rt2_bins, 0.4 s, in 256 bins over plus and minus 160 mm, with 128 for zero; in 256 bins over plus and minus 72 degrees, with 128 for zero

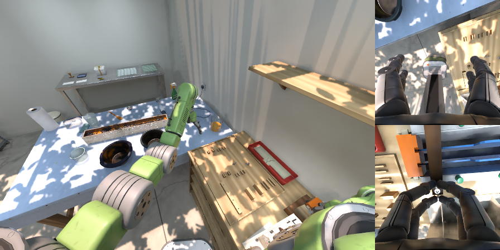R 198 -598 151, 0 0 -100, -95 -30 -1, 0, tips 19 -9 146, 18 6 144, -18 9 146, -18 -7 145. L 636 -38 293, 0 0 -100, 0 -100 0, 126, tips 18 74 147, 18 -74 147, -18 -74 147, -18 74 147. Base. Camera 117 -8 828, 73 -4 -68, -6 -100 0

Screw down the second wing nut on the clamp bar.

0 128 128 128 127 128 45 255 128 130 127 128 126 127 128 126 127 128 130 127 128 128 128 128 128 128 0 128 128 128 128 128 128 128 128 128 128 128 128 128 128 128
